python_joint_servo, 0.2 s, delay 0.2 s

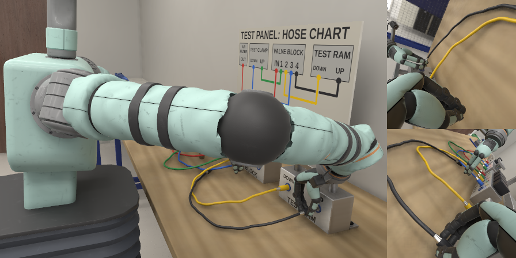R joints 76 70 -82 80 153 -71 -64, 520 -277 47, 4 0 -100, -2 100 0, 9, tips 13 27 104, 19 48 105, 5 48 105. L joints 63 34 -56 104 80 -71 0, 474 -28 49, 33 1 -95, -3 100 0, 0, tips 14 -38 103, 20 -41 105, 6 -40 104. Torso joints 259. Base. Camera 83 -789 411, 31 91 -27, 95 -32 0
right.servo_j([1.328, 1.224, -1.427, 1.390, 2.677, -1.233, -1.112])
right.gripper.move(0.009)
right.move_thumb(0.013, 0.027, 0.104)
right.move_index(0.019, 0.048, 0.105)
right.move_middle(0.005, 0.048, 0.105)
left.servo_j([1.098, 0.590, -0.973, 1.812, 1.388, -1.238, -0.003])
left.gripper.move(0.000)
left.move_thumb(0.014, -0.038, 0.103)
left.move_index(0.020, -0.041, 0.105)
left.move_middle(0.006, -0.040, 0.104)
torso.move(0.259)
base.move(0.000, 0.000, 0.000)

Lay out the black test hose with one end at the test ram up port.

right.servo_j([1.316, 1.198, -1.385, 1.345, 2.682, -1.303, -1.057])
right.gripper.move(0.000)
right.move_thumb(0.014, 0.042, 0.099)
right.move_index(0.018, 0.041, 0.103)
right.move_middle(0.005, 0.040, 0.101)
left.servo_j([1.101, 0.591, -0.972, 1.812, 1.391, -1.240, -0.001])
left.move_thumb(0.015, -0.054, 0.095)
left.move_index(0.017, -0.032, 0.101)
left.move_middle(0.005, -0.033, 0.100)
torso.move(0.258)
